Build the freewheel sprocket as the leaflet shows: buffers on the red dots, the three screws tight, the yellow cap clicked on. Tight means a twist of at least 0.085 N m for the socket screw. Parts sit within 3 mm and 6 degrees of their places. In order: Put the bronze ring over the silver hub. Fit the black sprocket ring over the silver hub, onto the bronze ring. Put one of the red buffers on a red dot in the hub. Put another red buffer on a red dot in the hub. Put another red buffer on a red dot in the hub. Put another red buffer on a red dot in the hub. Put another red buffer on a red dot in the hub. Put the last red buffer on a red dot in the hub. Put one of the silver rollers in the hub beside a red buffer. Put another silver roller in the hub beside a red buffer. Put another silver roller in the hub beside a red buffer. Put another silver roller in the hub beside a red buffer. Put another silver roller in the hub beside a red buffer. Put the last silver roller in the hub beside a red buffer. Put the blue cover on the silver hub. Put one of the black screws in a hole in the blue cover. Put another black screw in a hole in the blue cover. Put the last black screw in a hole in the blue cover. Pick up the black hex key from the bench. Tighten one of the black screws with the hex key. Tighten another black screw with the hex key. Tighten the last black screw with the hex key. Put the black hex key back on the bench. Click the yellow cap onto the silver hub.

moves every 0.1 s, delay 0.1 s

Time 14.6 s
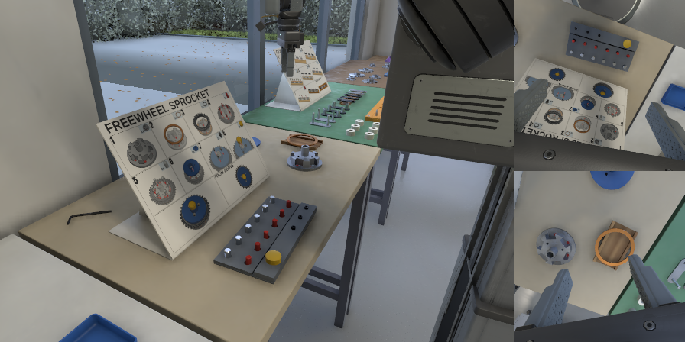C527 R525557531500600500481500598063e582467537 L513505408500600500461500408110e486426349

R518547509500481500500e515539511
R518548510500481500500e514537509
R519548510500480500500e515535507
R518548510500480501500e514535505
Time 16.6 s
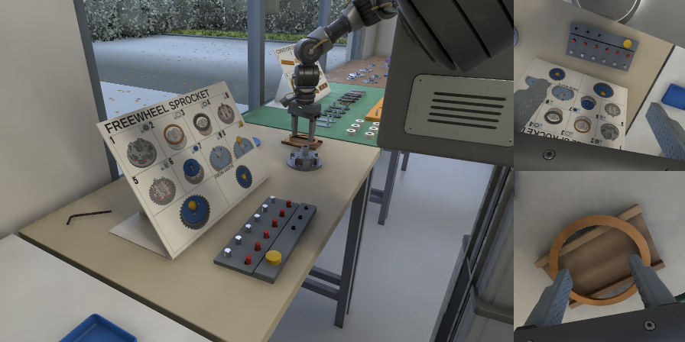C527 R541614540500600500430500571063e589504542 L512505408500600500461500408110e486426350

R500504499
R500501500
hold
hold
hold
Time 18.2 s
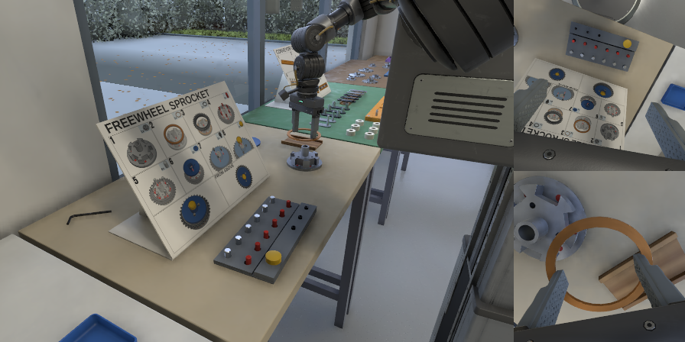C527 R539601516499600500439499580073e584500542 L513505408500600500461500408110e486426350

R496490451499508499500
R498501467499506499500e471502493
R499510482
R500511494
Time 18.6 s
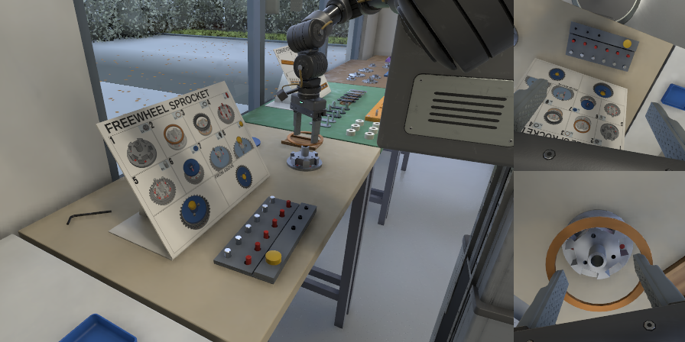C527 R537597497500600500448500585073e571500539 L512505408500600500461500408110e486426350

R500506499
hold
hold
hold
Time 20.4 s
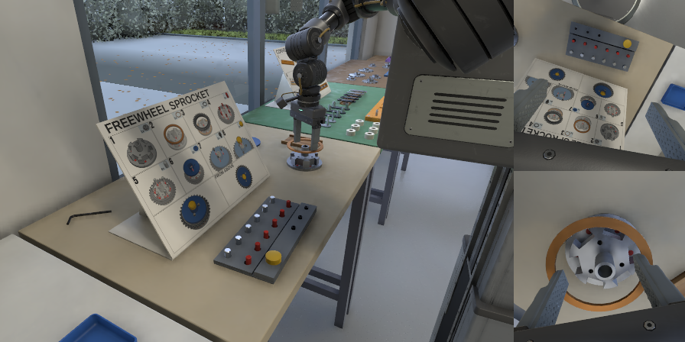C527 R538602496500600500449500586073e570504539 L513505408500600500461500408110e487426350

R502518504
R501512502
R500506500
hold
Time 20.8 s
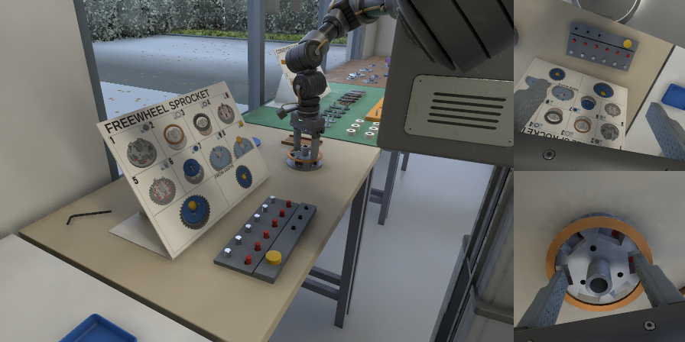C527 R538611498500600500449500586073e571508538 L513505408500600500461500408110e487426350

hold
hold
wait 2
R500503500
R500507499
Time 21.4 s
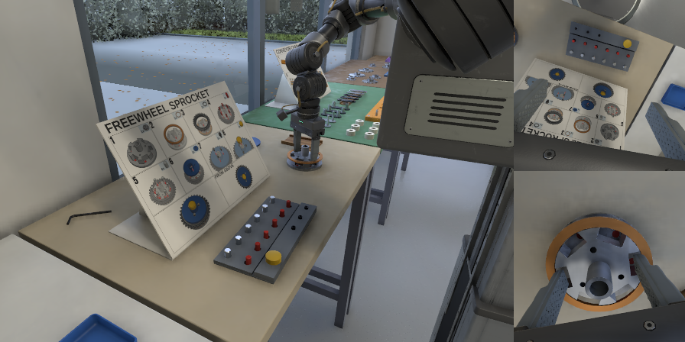C527 R538612498500600500449500586073e571509538 L513505408500600500461500408110e487426350

R500509499500499500500
R500508499
hold
hold
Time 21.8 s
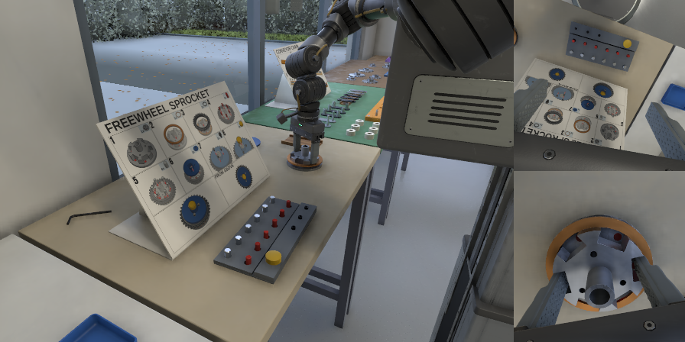C527 R538615498500600500448500585073e570511538 L513505408500600500461500408110e487426350

hold
hold
hold
hold
R500500500
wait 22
R500499500500500500495
hold
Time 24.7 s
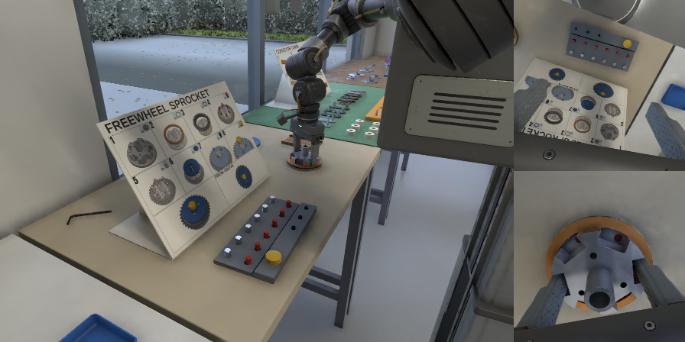C527 R538615498500600500448500585073e570511538 L513505408500600500461500408110e487426350

hold
hold
R500498500
R500488500
R500475500e502482503
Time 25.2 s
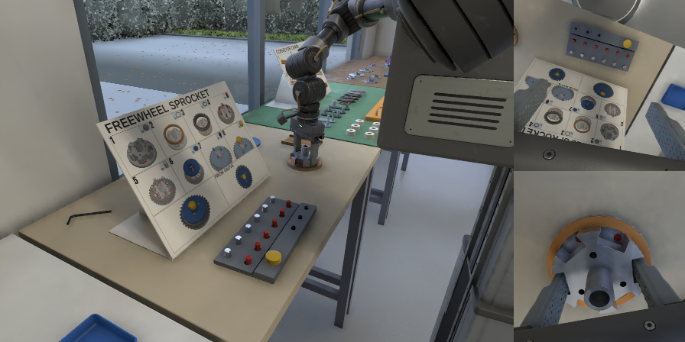C527 R538615498500600500448500585068e570511538 L513505408500600500461500408110e487426350

R499462501e504474504
R499457506e509471505
R494466523e518477506
R488481542e522483506
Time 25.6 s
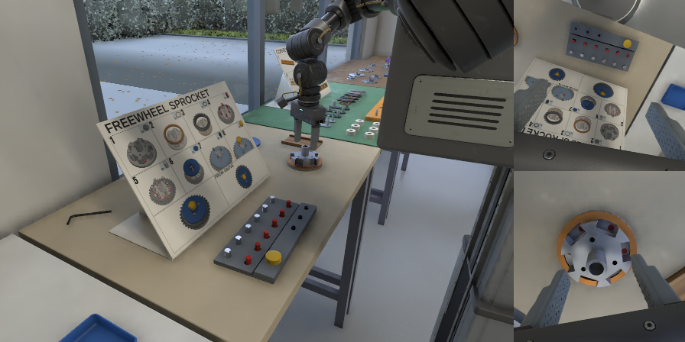C527 R538603499500600500448500585068e572503539 L512505408500600500461500408110e487426350

R485494556
R483498561
R483499561
R482498560
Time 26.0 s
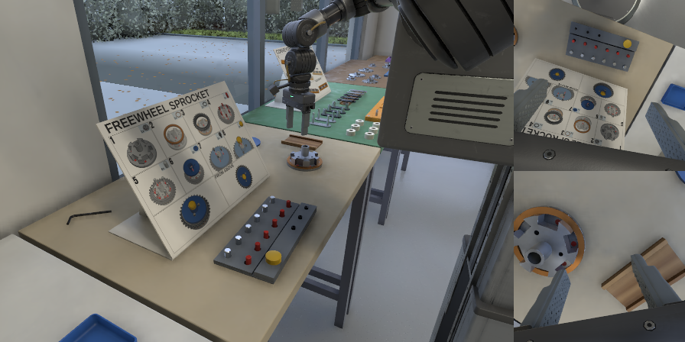C527 R533598517500600500448501585068e580498541 L513505408500600500461500408110e486426350

R483498559
R483499559
R484499557e484498497
R484499554e479499496
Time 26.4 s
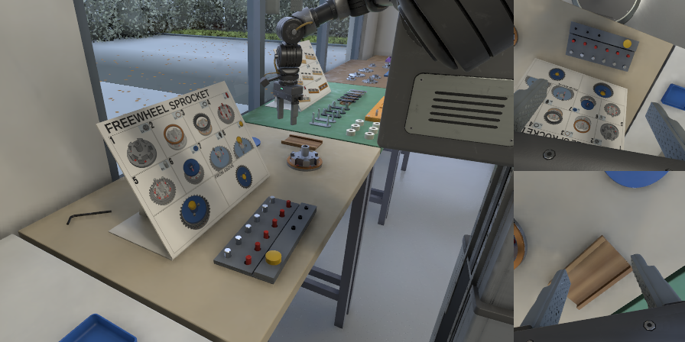C527 R525597543500600499448501585068e579498541 L513505408500600500461500408110e486426350

R488499543e481500496
R491499529e485502497
R496500514e491500498
hold
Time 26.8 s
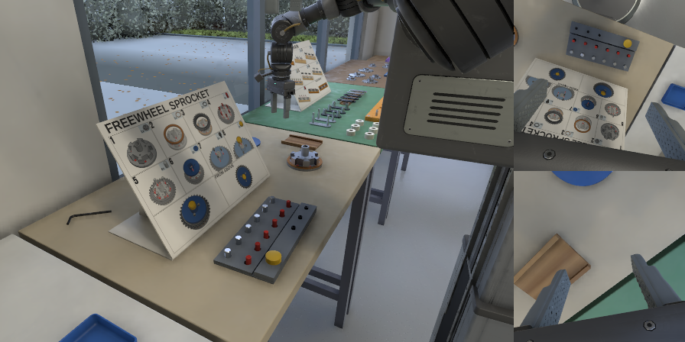C527 R521597558500600499448501585068e572498539 L512505408500600500461500408110e487426350

R500499500
hold
hold
hold
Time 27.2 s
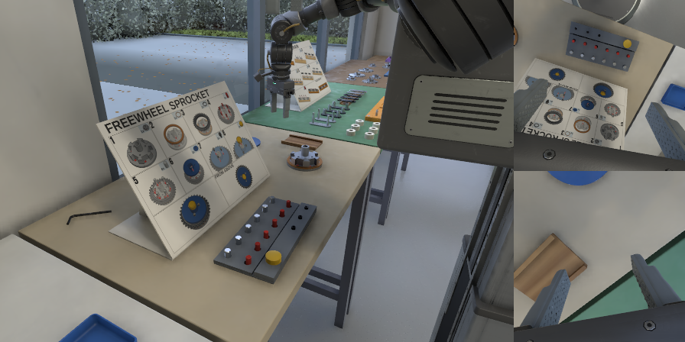C527 R521597558500600500448500585068e571498539 L513505408500600500461500408110e487426349

B500500501
B501500508
B502500521
R498500499 B502500538
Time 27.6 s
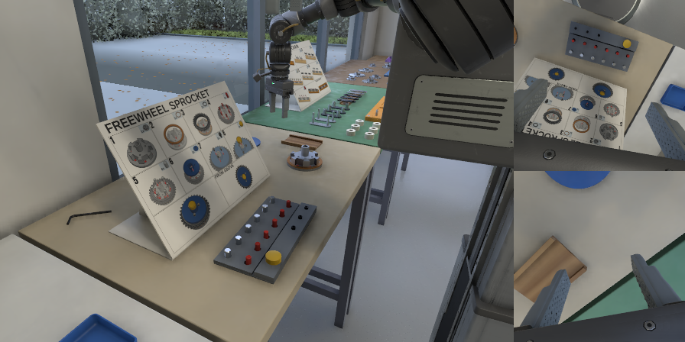C527 R519597558500600500447500585068e570498539 L512505407500600500463500407110e487426349

L498500498 B503500553
R496499497 B504500564
B505500571
L499500498 B506500576
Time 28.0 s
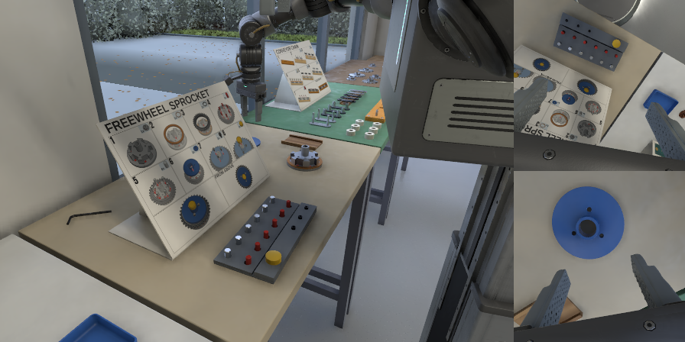C527 R490597545500600500435500576068e547498536 L508505396500600500477500403110e491426336

B506500577
B505500573
B504500566
L502500500 B504500556
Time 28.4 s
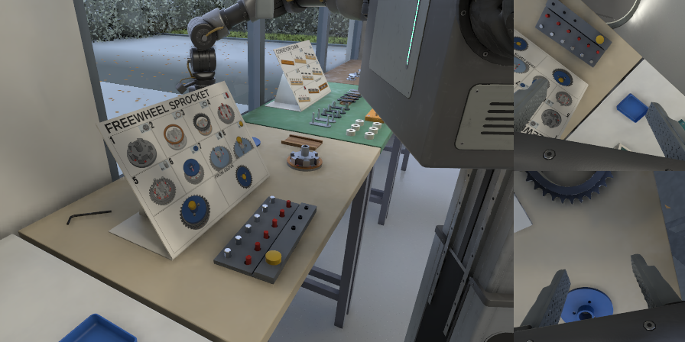C527 R455597521500600500420500560068e513498524 L504505379500600500498500400110e500426317

B503500542
R501500502 B502500527
hold
R502500503 L501499503
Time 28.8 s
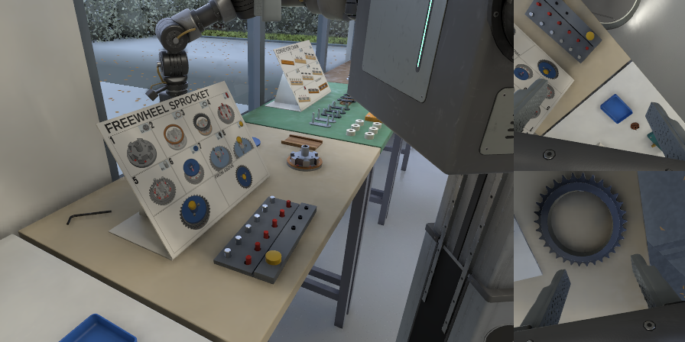C527 R440597507500600500414500551068e494498514 L504505370500600500509500400110e508426307

hold
hold
hold
hold
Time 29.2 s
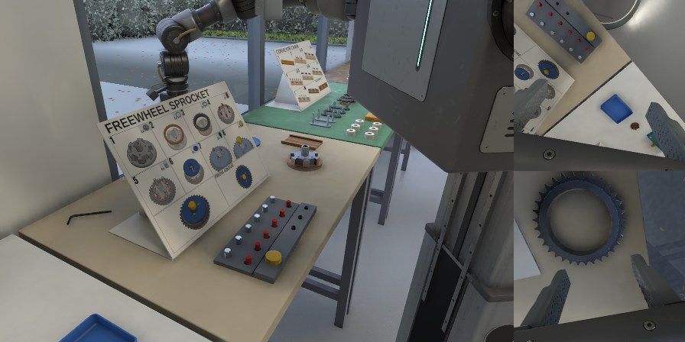C527 R441597508500600500414500551068e494498514 L504505371500600500509500400110e508426307

R498501490500500500495
R496502482
R494507473
R493510472
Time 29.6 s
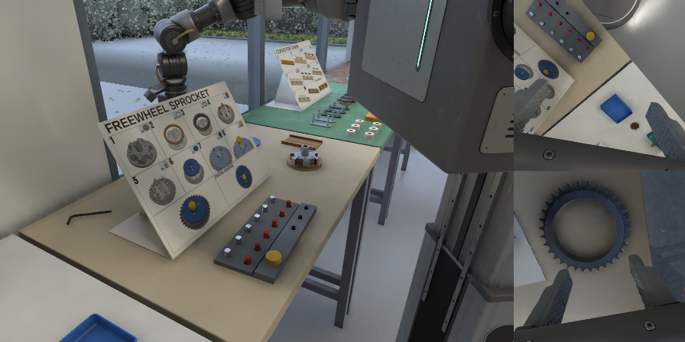C527 R440597504500600500414500551064e493498513 L504505371500600500509500400110e508426307

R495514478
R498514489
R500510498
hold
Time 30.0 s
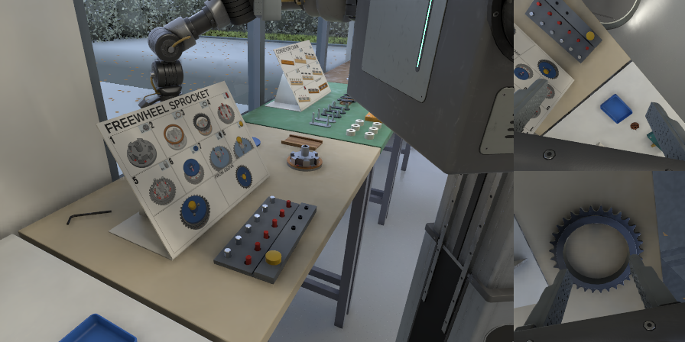C527 R438603496500600500414500551063e489501509 L504505370500600500509500400110e508426307

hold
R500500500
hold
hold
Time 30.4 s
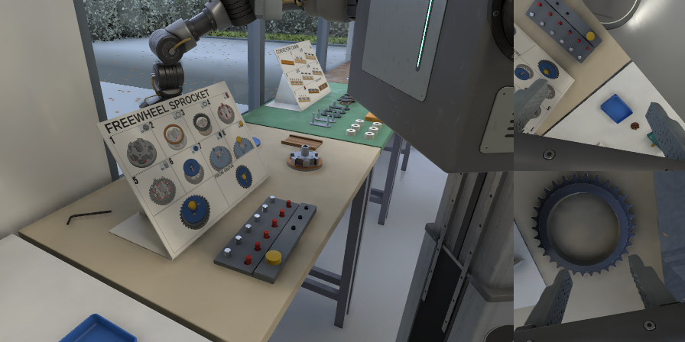C527 R438603497500600500414500551063e489502509 L504505371500600500509500400110e508426307

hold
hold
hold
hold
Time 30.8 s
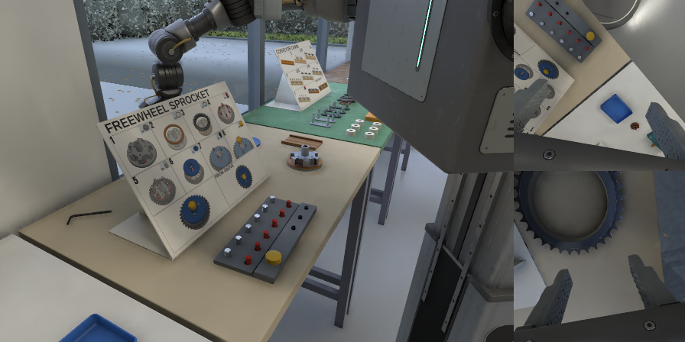C527 R438603496500600500414500551063e489502509 L504505371500600500509500400110e508426307

R499506493
R498512487
R497519481
R497521480
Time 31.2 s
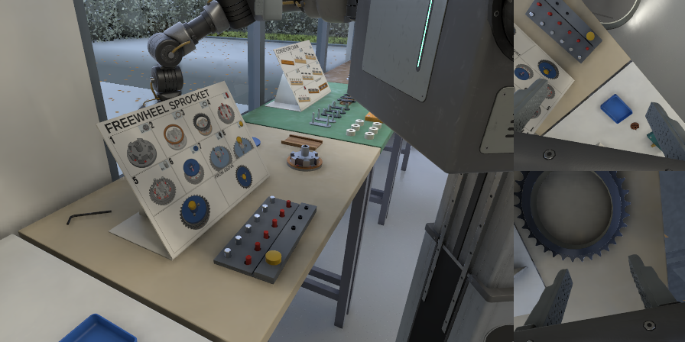C527 R438606493500600500414500551063e488503508 L504505371500600500509500400110e508426307

R497520484
R499518489
R500516496
R500514498500500500517
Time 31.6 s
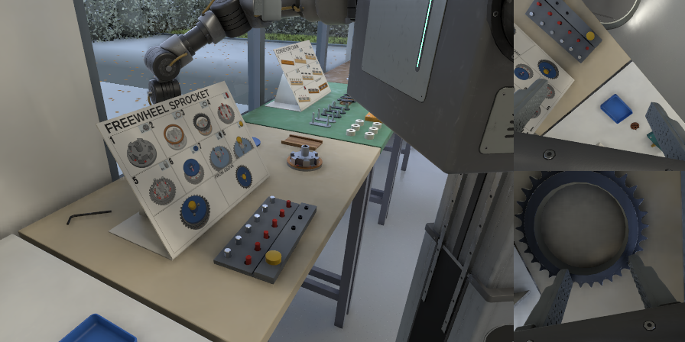C527 R437614488500600500414500551063e485508503 L504505371500600500509500400110e508426307

R500512499
R500513499
R497503501
hold
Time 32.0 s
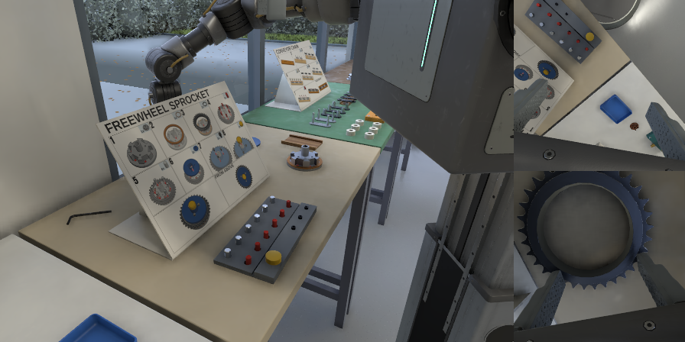C527 R437614488500600500414500551080e485510502 L505504370500600500509500400110e508426307

R498502501500500499490
R500502500
hold
hold
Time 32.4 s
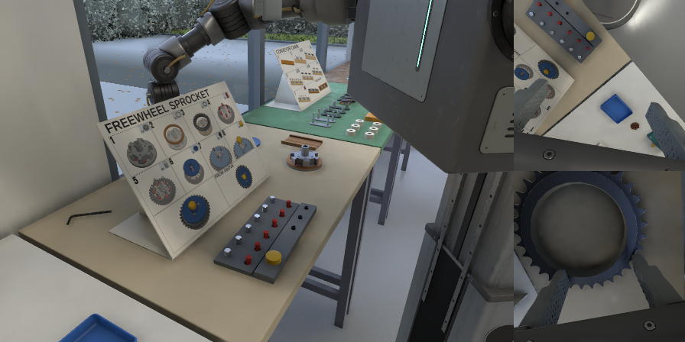C527 R436614488501600500414501551070e484509502 L504505371500600500509500400110e508426307

R499494496500500501493
R497489491500500502500
R494488480
R493495474
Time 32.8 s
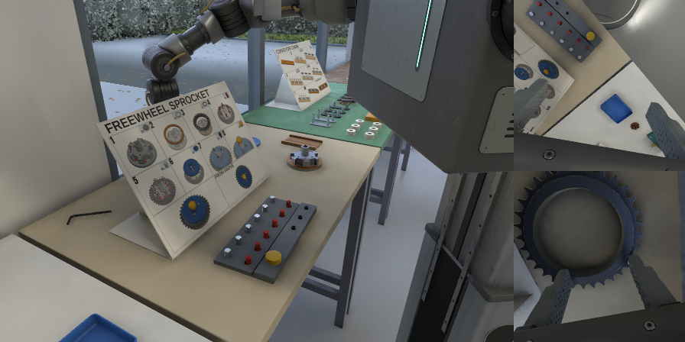C527 R436612487500600500414500551063e484508502 L504505371500600500509500400110e508426307

R494504475
R496512485
R498517494
R499518499500500500517
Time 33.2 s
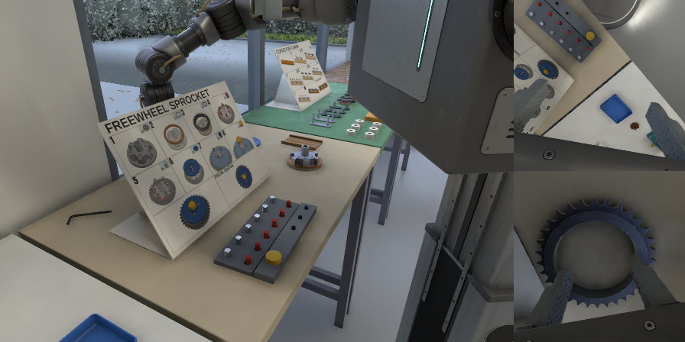C527 R434613478500600500414500551063e482510498 L504505370500600500509500400110e508426307

R500513500
R500506500
hold
hold
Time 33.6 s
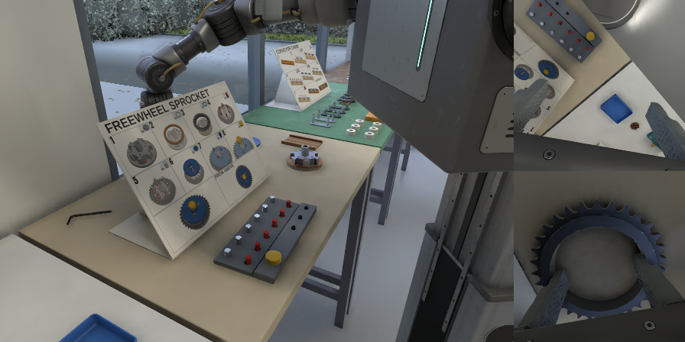C527 R434618478500600500414500551073e481513496 L504505371500600500509500400110e508426307

hold
hold
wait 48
R500489500
R500478502
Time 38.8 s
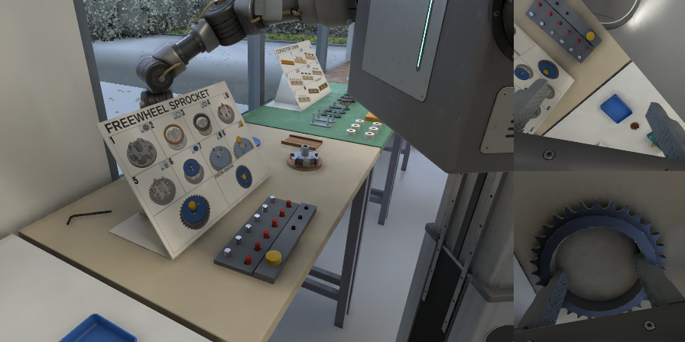C527 R434618478500600500414500551073e481513496 L504505371500600500509500400110e508426307

R502466513
R508464526e513474523
R512467540
R514474549
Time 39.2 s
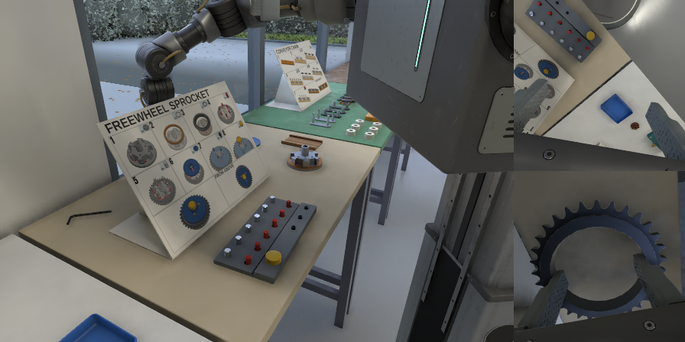C527 R434608482500600500414500551073e483506501 L503505371500600500509500400110e508426307

R514480552
R513483548
R510487536
R507491524
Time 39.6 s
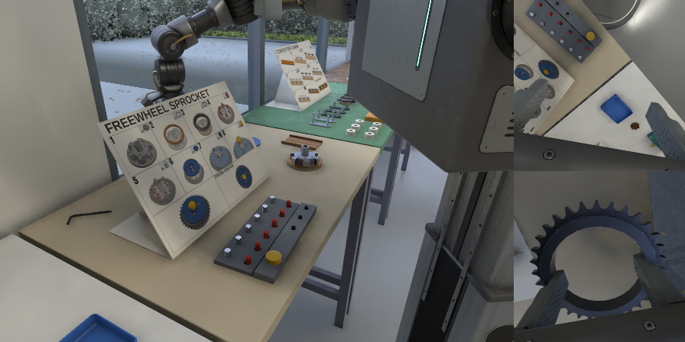C527 R439600501500600500414500551073e492501512 L504505371500600500509500400110e508426307

R504495511
hold
hold
hold
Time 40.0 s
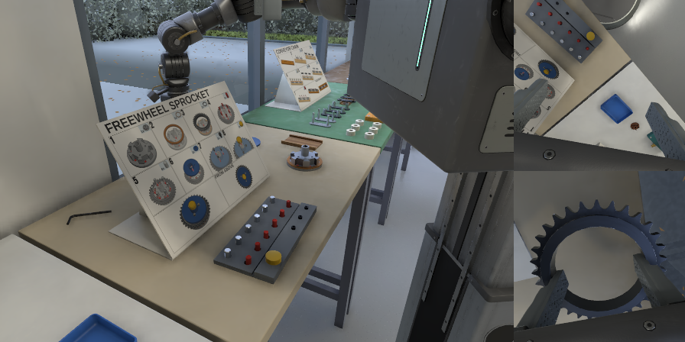C527 R441598508500600500414500551073e495500515 L504505371500600500509500400110e508426307

hold
hold
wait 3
B500500499
B499500497
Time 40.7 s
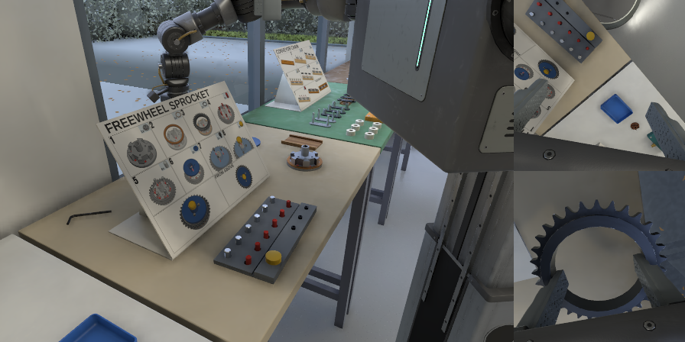C527 R441599508500600500414500551073e495500515 L504505371500600500509500400110e508426307

B497500495
B496500492
B495500489
R501497500 B494500486
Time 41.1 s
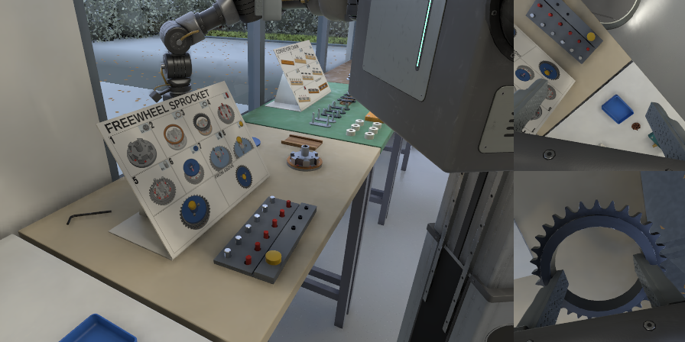C527 R443599509500600500415500552073e497500516 L504505372500600500508500400110e508426308

B492500485
B492500483
B491500483
B491500482
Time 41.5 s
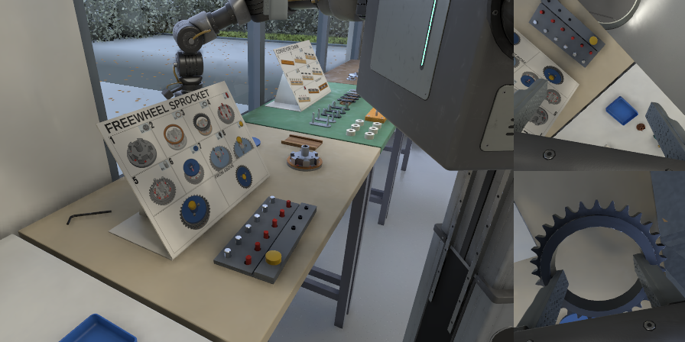C527 R451599515500600500417500556073e506500519 L507505375500600500504500400110e508426311

B491500482
B492500482
B492500483
B492500485
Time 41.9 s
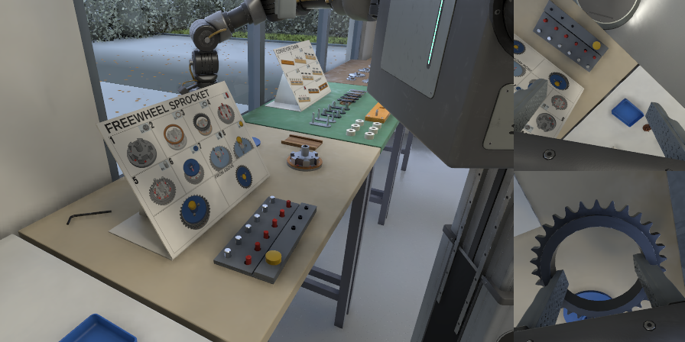C527 R461598521500600500420500560073e516500523 L510505379500600500499500400110e508426315

B493500487
B494500489
B496500491
B497500494
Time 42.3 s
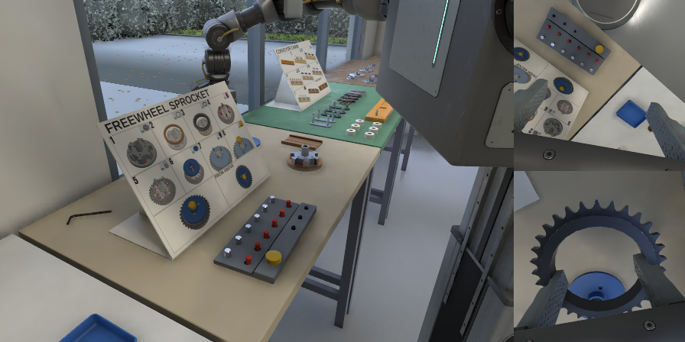C527 R470599526500600500422500563073e525500526 L513505382500600500495500400110e508426318

hold
B496500493
B490500479
R503497500 B481501462
